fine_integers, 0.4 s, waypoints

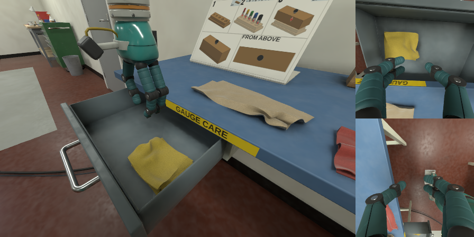R 273 -402 984, 1 0 -100, -100 0 -1, 36, tips 0 -27 146, 12 26 146, -12 26 147. L 300 303 884, 0 1 -100, 0 100 1, 42, tips 0 30 145, 12 -29 147, -12 -29 147. Base. Head 46 36. Camera 168 63 1032, 57 58 -58, 72 -70 0
27277,-40233,98449,-22122,22177,-36,3611,0,-2706,14581,1151,2620,14643,-1151,2609,14674,30000,30329,88417,50,-31371,-209,4203,0,3031,14531,1152,-2892,14664,-1151,-2873,14655,0,0,0,8003,6200

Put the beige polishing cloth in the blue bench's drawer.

27280,-40242,98451,-22119,22179,-37,3647,0,-2693,14581,1152,2629,14637,-1151,2696,14708,35549,26954,93501,-516,-31347,-256,4216,0,3079,14556,1151,-2943,14654,-1151,-2863,14661,2,-1,0,7977,6197
